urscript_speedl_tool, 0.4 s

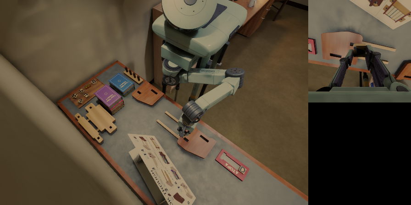R 155 840 328, 0 100 1, -87 -1 49, 33. Base. Camera 1004, -1 85 53, 100 2 0

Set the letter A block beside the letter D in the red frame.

speedl(in_tool([0.001, -0.294, 0.066, -0.01, -0.01, -1.13]), a=5)
rq_move(208)
set_base([0.000, 0.000, 0.000])
